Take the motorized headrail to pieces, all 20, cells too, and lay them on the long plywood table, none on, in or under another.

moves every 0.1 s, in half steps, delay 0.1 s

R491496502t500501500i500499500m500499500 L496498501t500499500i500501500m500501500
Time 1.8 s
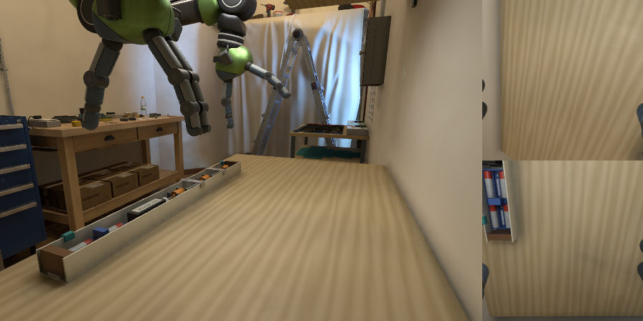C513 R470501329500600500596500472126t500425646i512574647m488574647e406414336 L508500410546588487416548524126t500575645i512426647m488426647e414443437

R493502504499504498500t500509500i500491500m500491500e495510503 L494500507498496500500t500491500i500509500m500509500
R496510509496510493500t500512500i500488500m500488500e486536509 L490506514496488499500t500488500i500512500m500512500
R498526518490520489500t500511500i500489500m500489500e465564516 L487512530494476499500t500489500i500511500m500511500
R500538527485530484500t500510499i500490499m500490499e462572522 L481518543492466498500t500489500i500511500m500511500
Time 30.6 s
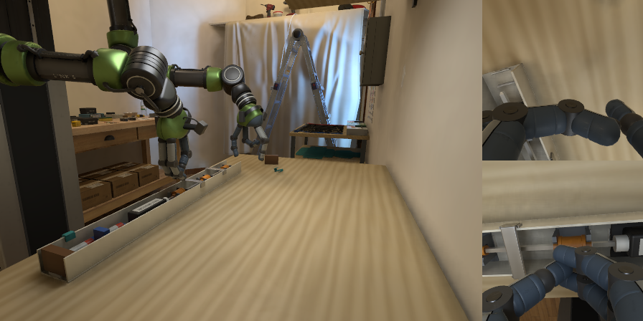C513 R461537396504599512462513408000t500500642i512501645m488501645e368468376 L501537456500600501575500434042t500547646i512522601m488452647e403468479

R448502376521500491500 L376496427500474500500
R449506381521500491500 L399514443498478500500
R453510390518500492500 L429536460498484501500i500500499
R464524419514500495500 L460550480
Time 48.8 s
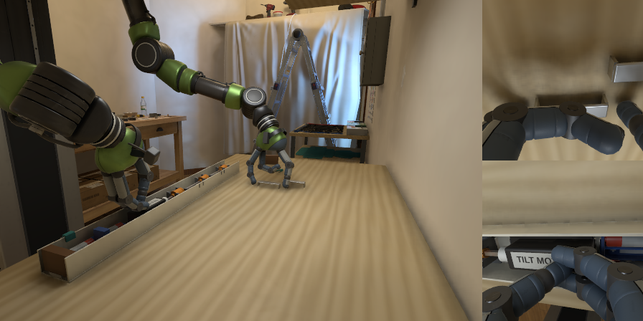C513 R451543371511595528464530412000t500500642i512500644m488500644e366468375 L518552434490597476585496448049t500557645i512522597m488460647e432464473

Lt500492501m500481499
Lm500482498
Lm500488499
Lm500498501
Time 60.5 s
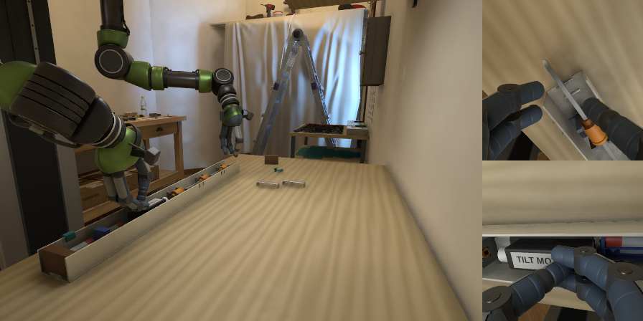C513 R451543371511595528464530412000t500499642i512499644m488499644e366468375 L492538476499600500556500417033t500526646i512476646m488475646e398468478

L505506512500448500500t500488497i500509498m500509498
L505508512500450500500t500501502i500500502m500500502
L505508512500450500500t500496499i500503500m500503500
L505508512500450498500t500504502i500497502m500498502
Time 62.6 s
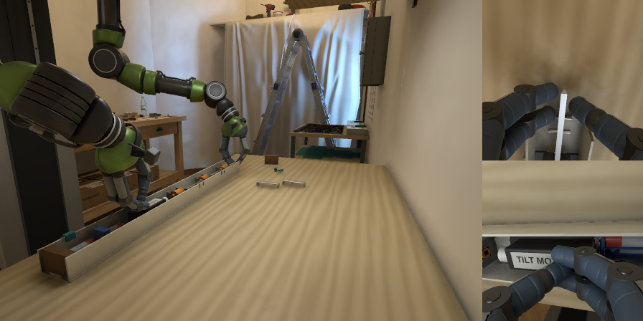C513 R451543371511595528464530412000t500499642i512499644m488499644e366468375 L494548480500600500593500463005t500512645i512490647m488490647e396467478

Lt500495500i500505500m500506500
Lt500498500i500505500
Lt500495497i500503498m500504498
Lt500486492i500511494m500511494
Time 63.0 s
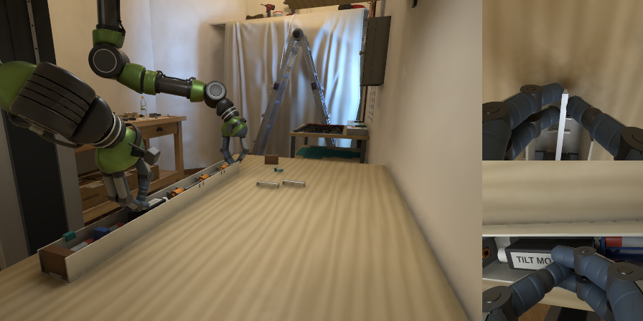C513 R451543371511595528464530412000t500499642i512499644m488499644e366468375 L494548480500600500593500463001t500511645i512492647m488493647e396467478

Lt500477487i500517491m500517490
L504500507t500476486i500518490m500519489
L511500521t500477487i500519490
L517500539t500478488
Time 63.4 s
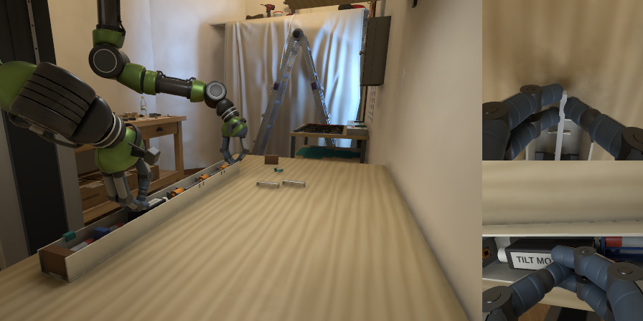C513 R451543371511595528464530412000t500499642i512499644m488499644e366468375 L494548481500600500593500463000t500509644i512493646m488493646e396467478

L522500555
L526500564
L529500569
L529500569
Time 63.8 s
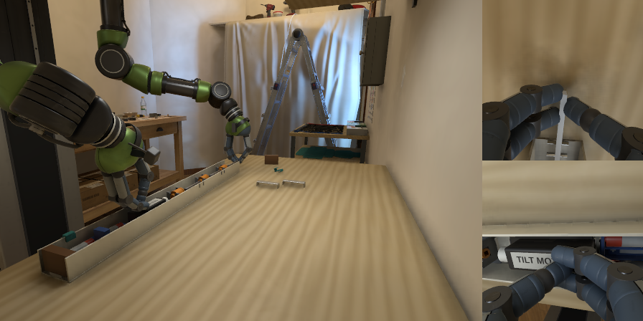C513 R451543371511595528464530412000t500500642i512499644m488499644e366468375 L498548491500600500593500463000t500509644i512493646m488493646e402468478

L529500569
L527498566
L525498558
L516500543
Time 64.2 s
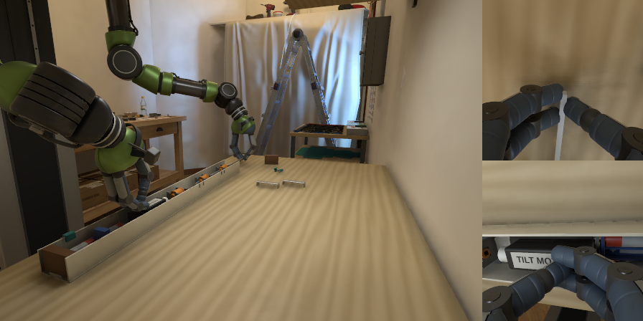C513 R451543371511595528464530412000t500500642i512499644m488499644e366468375 L502548502500600500593500463000t500509644i512493646m488493646e409468480

hold
L504500509
hold
hold
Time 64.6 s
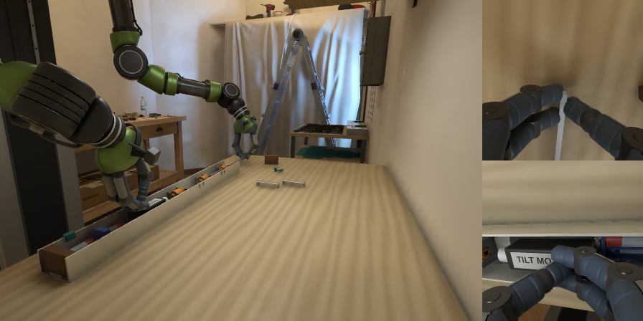C513 R451543371511595528464530412000t500500642i512499644m488499644e366468375 L504548505500600500593500463000t500509644i512493646m488493646e411468481

hold
Lt500484492i500515493m500515493
Lt500494498i500505498m500505498
Lt500501500i500499500m500499500
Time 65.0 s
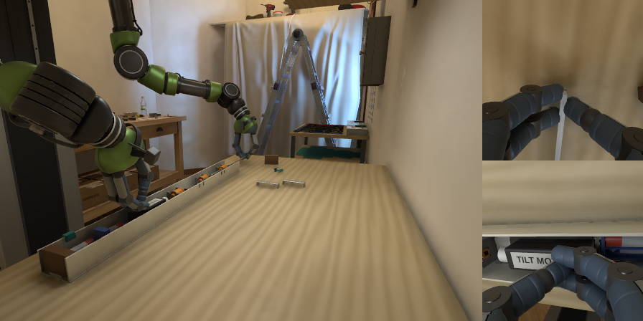C513 R451543371511595528464530412000t500500642i512499644m488499644e366468375 L504548505500600500593500463000t500510644i512492646m488492646e411468481

Lt500502500i500498500m500498500
Lt500503500i500497500m500497500
Lt500504500i500496500m500496500
Lt500508500i500492500m500492500
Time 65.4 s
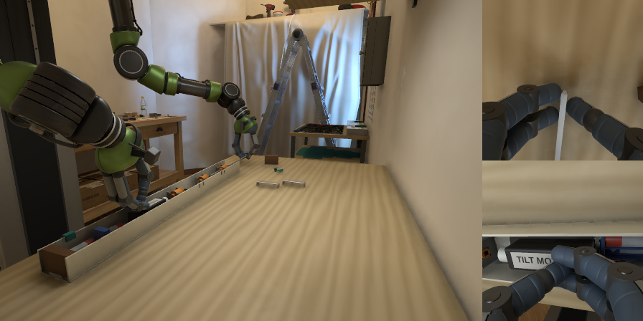C513 R451543371511595528464530412000t500500642i512499644m488499644e366468375 L504548505500600500593500463006t500513644i512489646m488489646e411468481

Lt500506501
hold
hold
hold
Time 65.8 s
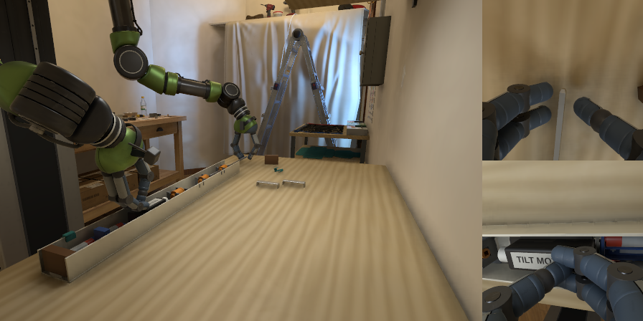C513 R451543371511595528464530412000t500500642i512499644m488499644e366468375 L504548505500600500593500463019t500519645i512482646m488482647e411468481

hold
L499500496
L491500477
L482500455
L471498425
L463498407
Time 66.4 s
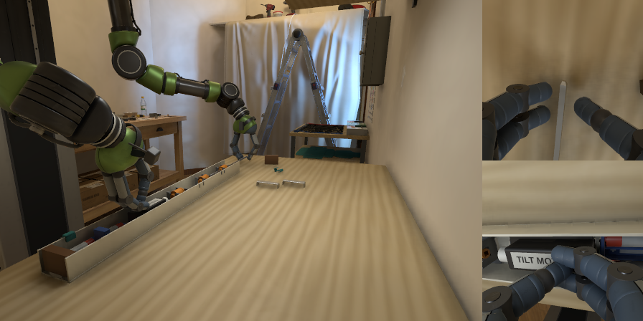C513 R451543371511596528464530412000t500500642i512499644m488499644e366468375 L502548501500600500593500463019t500519645i512482646m488482647e407468479

L460500402
L463500407
L471500425
L479500443
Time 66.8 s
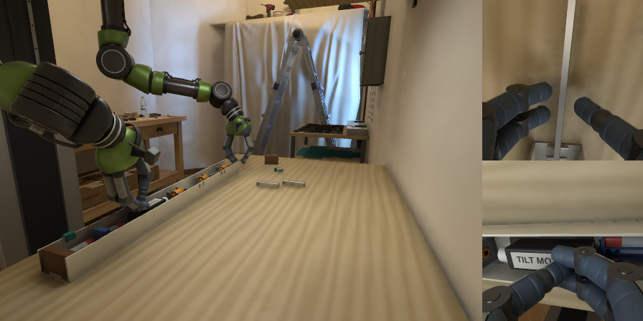C513 R451543371511595528464530412000t500499642i512499644m488499644e366468375 L495548484500600501593501463019t500519645i512482646m488482647e398467478

L488500466
L494500482498500500500
hold
hold
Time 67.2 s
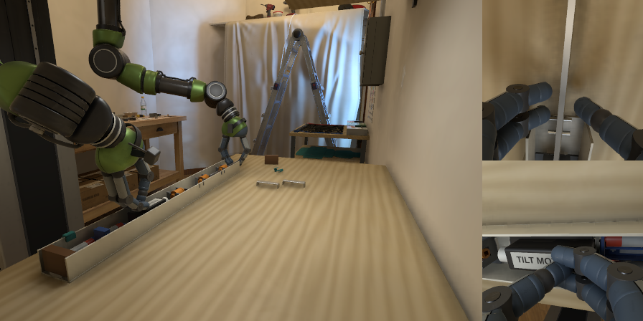C513 R451543371511595528464530412000t500500642i512499644m488499644e366468375 L494548480500600500593500463019t500519645i512482646m488482647e396467478

hold
Lt500496500i500504500m500504500
Lt500495500m500505500
Li500505500m500505500
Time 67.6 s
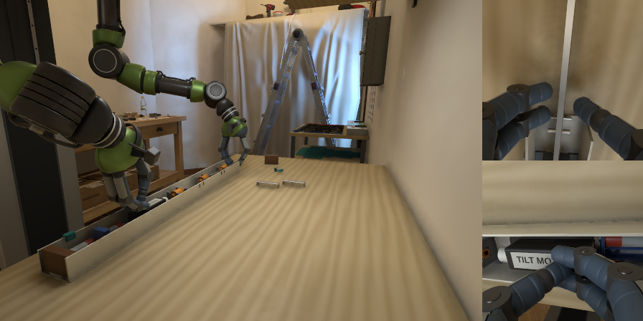C513 R451543371511595528464530412000t500500642i512499644m488499644e366468375 L494548480500600500593500463013t500515645i512485646m488486647e396467478

Lt500495500i500505500m500505500
Lt500495500i500505500m500505500
Lt500495500i500505500m500505500
Lt500495500i500505500m500505500
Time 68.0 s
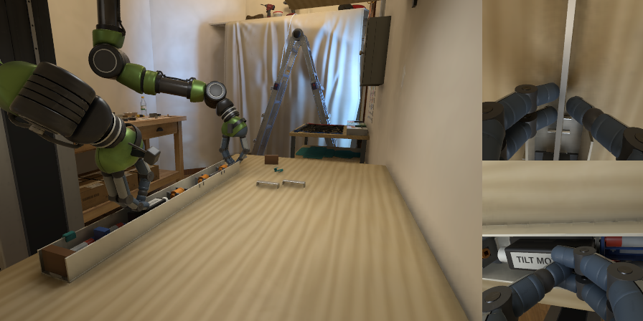C513 R451543371511595528464530412000t500500642i512499644m488499644e366468375 L494548480500600500593500463004t500511646i512490647m488490647e396467478

Lt500500499i500505500m500501500
Lt500495497i500504498m500504498
Lt500485492i500511494m500512494
Lt500476487i500517491m500518491
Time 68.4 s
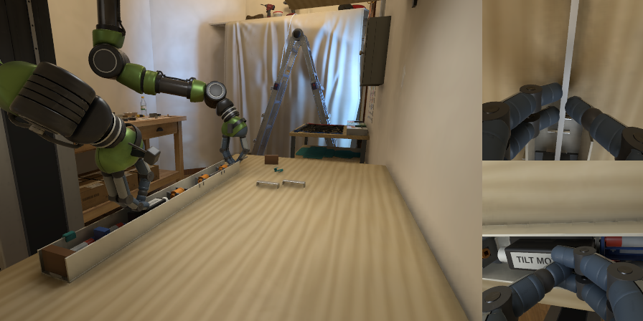C513 R451543371511595528464530412000t500500642i512499644m488499644e366468375 L494548480500600500593500463001t500510645i512492646m488492646e396467478

Lt500475486i500518490m500519490
L501500502
L506500516t500478487i500519490
L514500534
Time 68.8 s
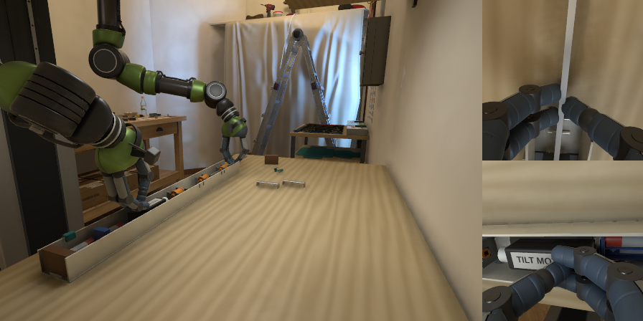C513 R451543371511595528464530412000t500499642i512499644m488499644e366468375 L494548481500600500593500463000t500508644i512492646m488492646e396467478

L525500559
L532500580
L538500591
L540500598
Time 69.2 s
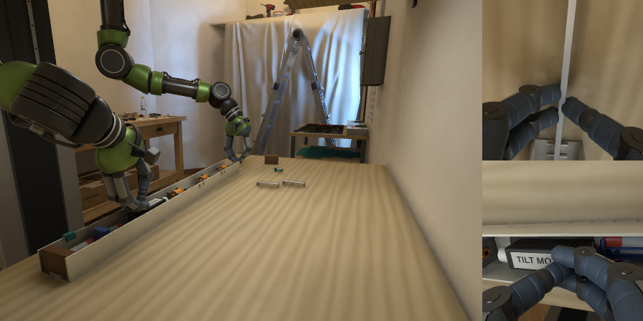C513 R451543371511595528464530412000t500500642i512499644m488499644e366468375 L499548492500600499593500463000t500508644i512492646m488492646e402468478

L540500598
L540498598
L540498598
L539498596
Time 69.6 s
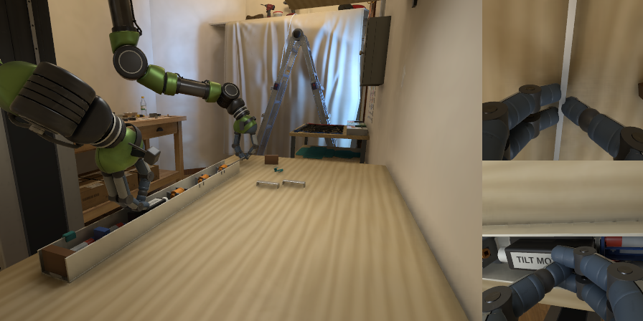C513 R451543371511595528464530412000t500500642i512499644m488499644e366468375 L506548510500600499593500463000t500508644i512492646m488492646e413467482

L534498582
L525496566
L516488543
L508474525
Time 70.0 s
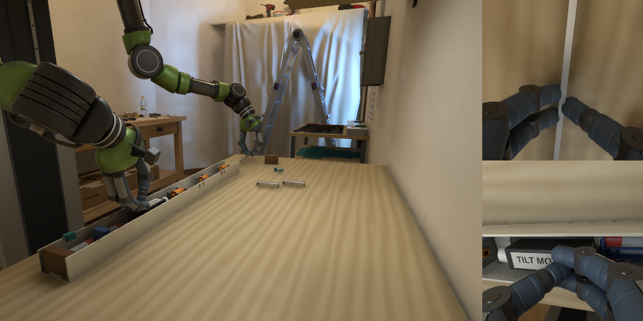C513 R451543371511596528464530412000t500500642i512499644m488499644e366468375 L510548520500600499593500463000t500508644i512492646m488492646e421466488

L504456509
L501440502
L500438500
L500444500t500479488m500520489
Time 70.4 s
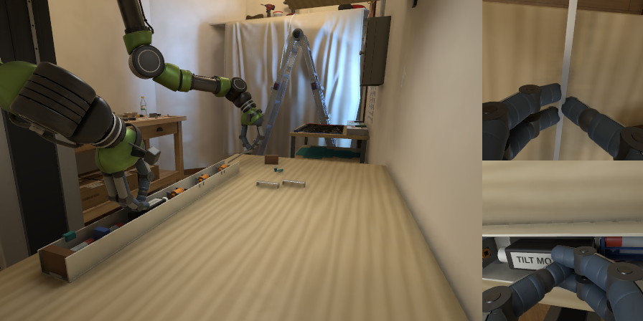C513 R451543371511596528464530412000t500500642i512499644m488499644e366468375 L510540522500600500593500463000t500508644i512492646m488492646e420466487

L500462498
hold
hold
hold
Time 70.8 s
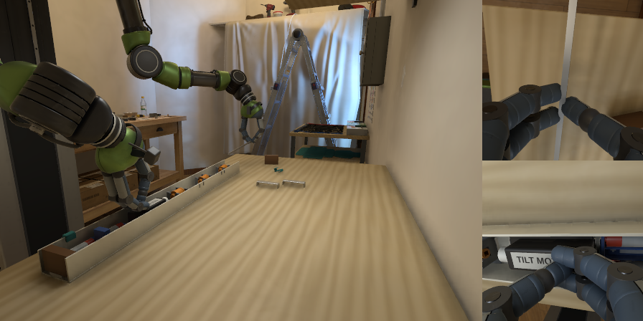C513 R451543371511596528464530412000t500500642i512499644m488499644e366468375 L510535522500600500593500463000t500508644i512492646m488492646e420466487

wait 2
L483494494
L464490489
L434488476
L412490462
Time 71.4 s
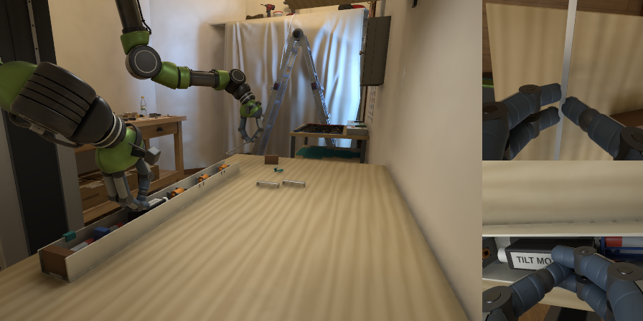C513 R451543371511596528464530412000t500500642i512499644m488499644e366468375 L507534521500600500593500463000t500508644i512492646m488492646e415467484

L406500448
L414516440
L440540452
L464560469
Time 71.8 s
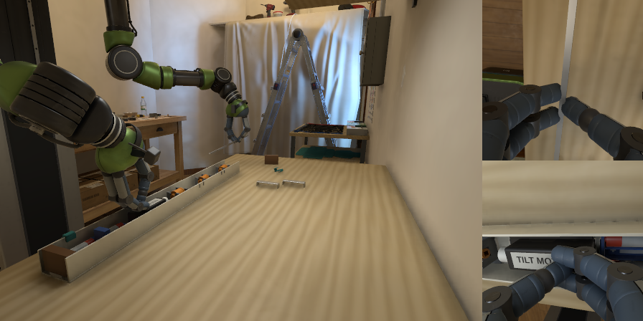C513 R451543371511595528464530412000t500500642i512499644m488499644e366468375 L493535513500600500593500463000t500508644i512492646m488492646e401468477

L485566486
L496562493
L499550498500498500500
L500540498t500480489m500521489
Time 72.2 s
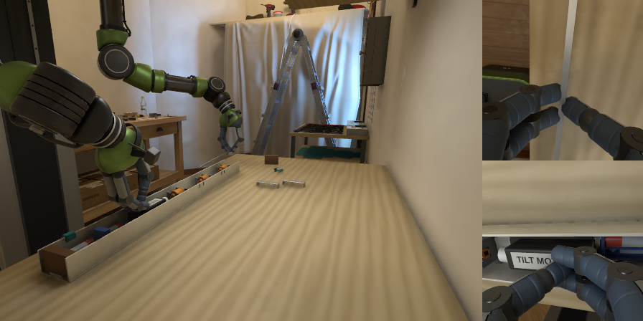C513 R451543371511595528464530412000t500500642i512499644m488499644e366468375 L490546511500600500593500463000t500508644i512492646m488492646e401468476

L500534498
L500528498
L500520498
hold
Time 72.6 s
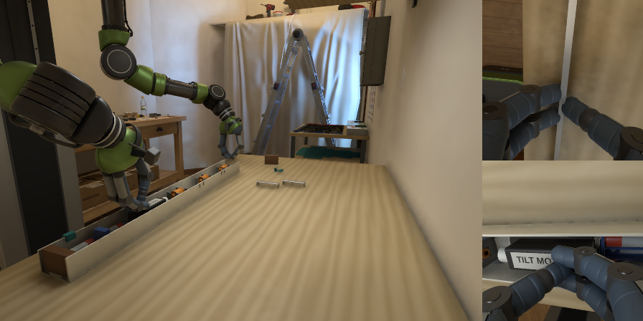C513 R451543371511595528464530412000t500500642i512499644m488499644e366468375 L490551511500600500593500464000t500508644i512492646m488492646e402468477

hold
hold
Lt500484492i500515492m500516492
L500502500t500495498i500505498m500506498
Lt500501500i500499500m500499500
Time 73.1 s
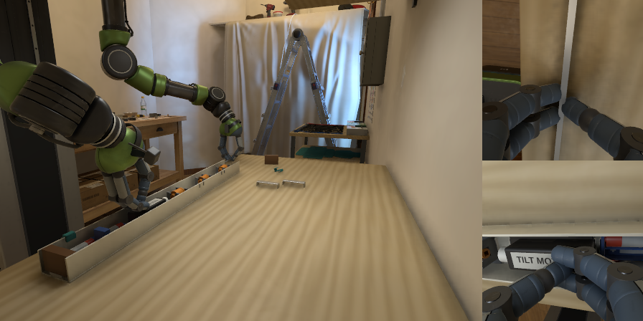C513 R451543371511595528464530412000t500500642i512499644m488499644e366468375 L490552511500600500593500464000t500508644i512492646m488492646e402468477

L500500500t500502500i500498500m500498500
L500490498t500502499i500497500m500496500
L500474498t500503499i500496500m500495500
L500450498t500510500i500490500m500489500
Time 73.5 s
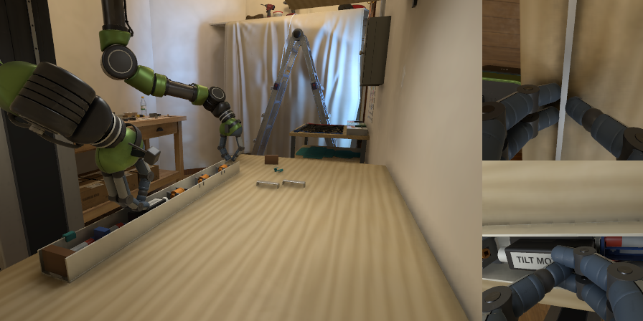C513 R451543371511595528464530412000t500500642i512499644m488499644e366468375 L490551511500600500593500464005t500511644i512489646m488489646e402468477

L500432498t500509501m500491500
L500430498
L499442498t500503501
L500462498
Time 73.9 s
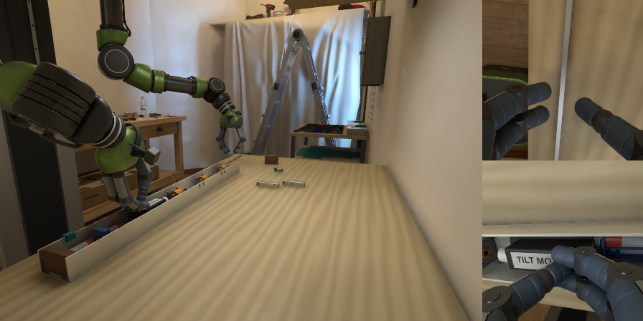C513 R451543371511595528464530412000t500500642i512499644m488499644e366468375 L490541511500600500593500464023t500520645i512481646m488480646e399468476

hold
hold
hold
L500500500
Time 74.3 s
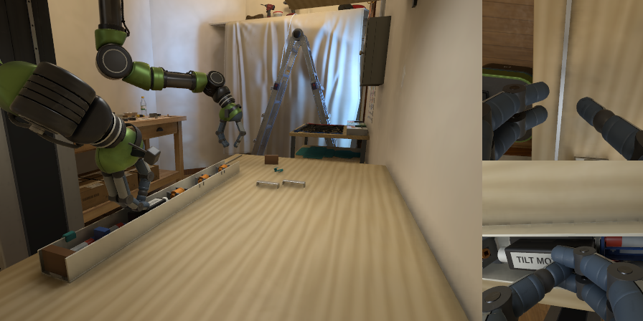C513 R451543371511595528464530412000t500500642i512499644m488499644e366468375 L490537511500600500593500464024t500521645i512480646m488480646e399468476

hold
Lt500515500i500487500m500514497
Lm500517493
Lt500512500i500488500m500517493
Lm500516492
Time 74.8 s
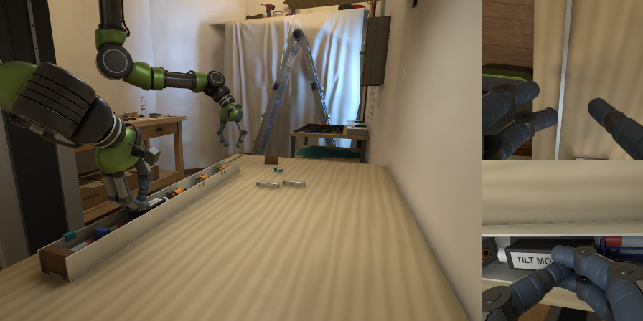C513 R451543371511595528464530412000t500500642i512499644m488499644e366468375 L490538511500600500593500464036t500535645i512468646m488496640e399468476

Lm500515491
Lm500515490
Lm500514489
Lm500513488
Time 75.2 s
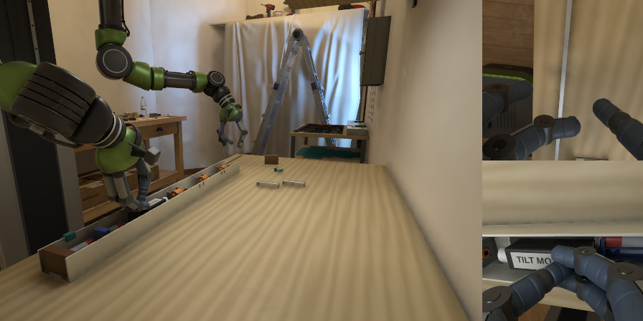C513 R451543371511595528464530412000t500500642i512499644m488499644e366468375 L490538511500600500593500464029t500535645i512466646m488512630e399468475

Lm500509490
Lm500506491
Lm500503493
Lm500502493
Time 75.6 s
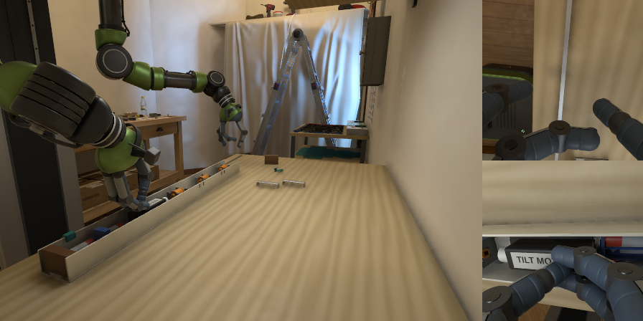C513 R451543371511595528464530412000t500500642i512499644m488499644e366468375 L490538511500600500593500464025t500535645i512466646m488521618e399468475

Lm500501494
Lm500501494
L501500496500502500500m500501497
L499500487500508500500m500500497
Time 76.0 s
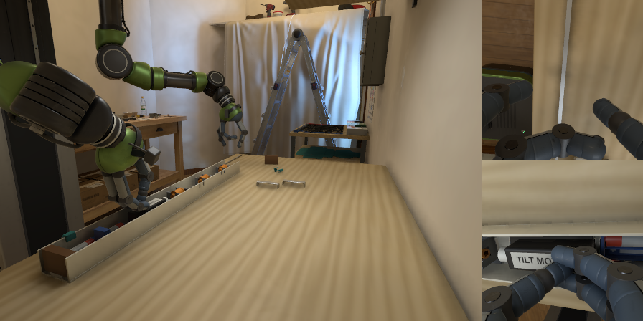C513 R451543371511595528464530412000t500500642i512499644m488499644e366468375 L490538511500600500593500464024t500535645i512466646m488522612e399468476

L498498475500518500500m500500497
L496498458500530500500
L493498445500540500500m500500497
L493498435500548500500m500500497
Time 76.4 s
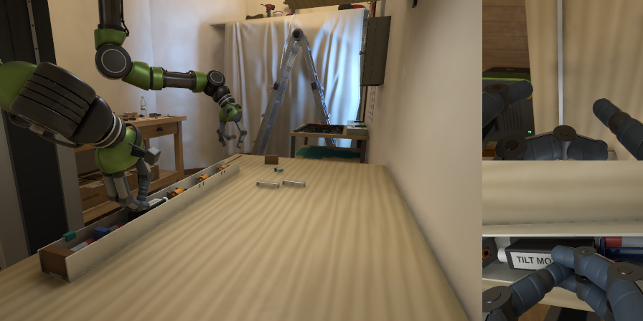C513 R451543371511595528464530412000t500500642i512499644m488499644e366468375 L489537505500600500587500451024t500535645i512466646m488523608e398467475

L492498432500550500500m500500497
L492498430500552500500m500500497
L490498430500552500500m500500497
L492498430500552500500m500500497
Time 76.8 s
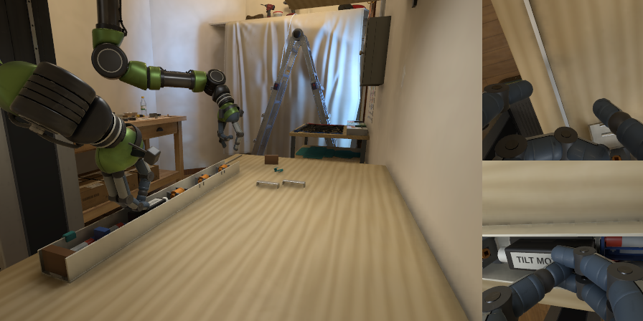C513 R451543371511595528464530412000t500500642i512499644m488499644e366468375 L488537494500600501570500428024t500535645i512466646m488523605e396467475

L492498430498552501500m500500497
L492498430498552501500m500500497
L492498430498552501500
L492498430500550500500m500500497
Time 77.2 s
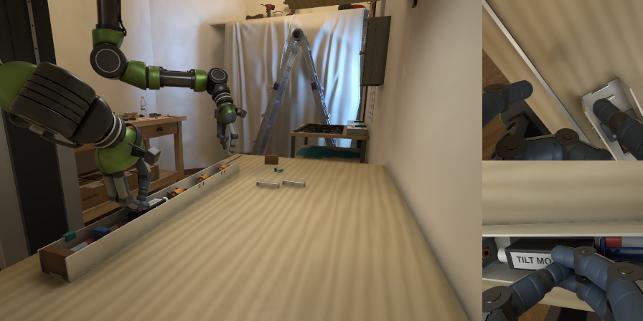C513 R451543371511595528464530412000t500500642i512499644m488499644e366468375 L487537483500600500546500411024t500535645i512466646m488522601e396467476

L492498430500550500500
L492498430500550500500m500499497
L492498430498552500500
L490500430498552501500
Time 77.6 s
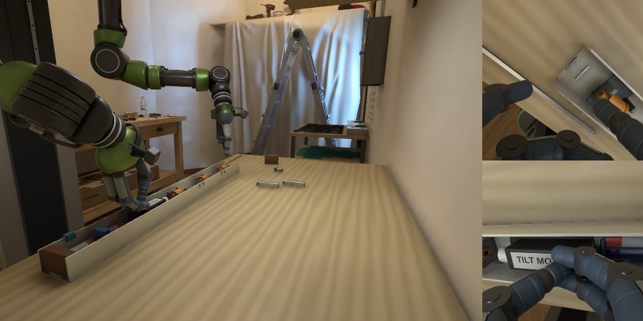C513 R451543371511595528464530412000t500500642i512499644m488499644e366468375 L485536471500600501515501401024t500535645i512466646m488522598e398467478

L490500430498552501500
L493504437500548502500
L495512443500544500500
L495534460500530500500
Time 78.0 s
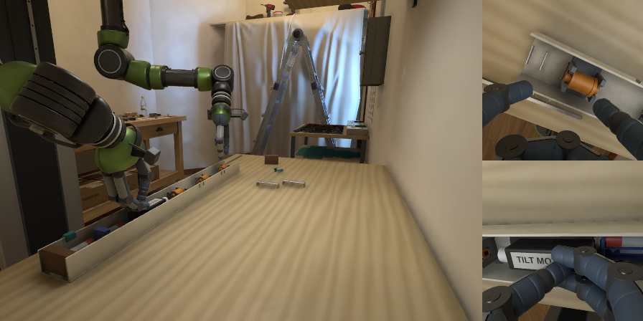C513 R451543371511595528464530412000t500500642i512499644m488499644e366468375 L484537461500600501491501400025t500535645i512466646m488522598e401468479

L496556474
L498560489
L499552496
L500532498
